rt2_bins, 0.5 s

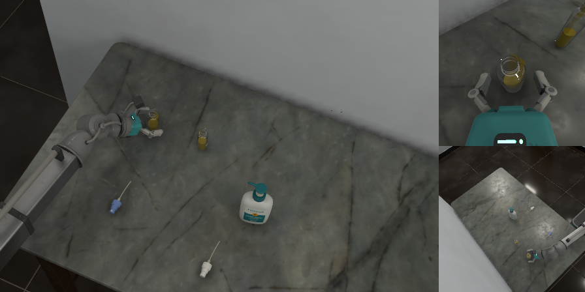R 1004 -205 33, 70 -54 -47, -62 -79 0, 70. Camera 210 -633 1379, 50 15 -85, 38 -92 7

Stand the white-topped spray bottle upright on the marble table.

0 124 131 128 128 128 128 1
